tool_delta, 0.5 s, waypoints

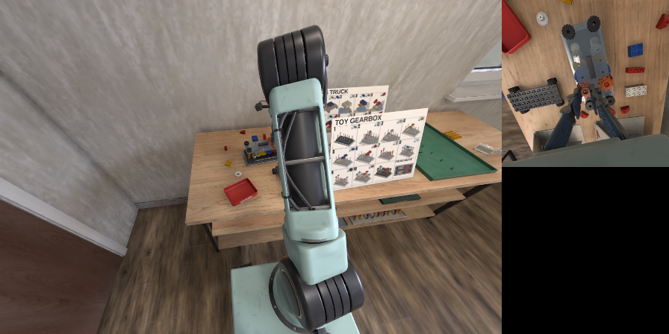R 111 492 609, 0 100 0, -25 0 97, 20. Base. Head -8 48. Camera 604, 0 74 67, 100 0 0

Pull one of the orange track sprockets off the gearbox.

R500499485500500500491 E501499
